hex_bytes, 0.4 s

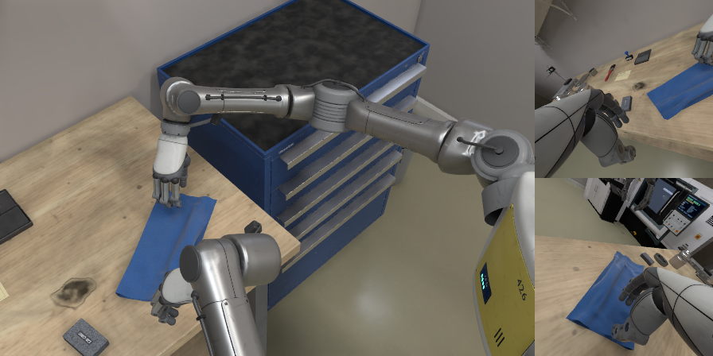R -197 1010 827, 0 100 0, -25 0 -97, 43, tips 14 21 134, 25 81 136, 6 80 135, -11 81 132. L -125 892 466, 0 100 0, 99 0 -11, 42, tips 14 -22 134, 25 -80 135, 6 -80 135, -11 -81 131. Camera 1964, 1 76 65, 100 -1 0

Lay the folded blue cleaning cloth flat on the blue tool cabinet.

80983B94B800800800960800800800800800800800800800800800800801800800800800800969800800800800800800800800800800800800
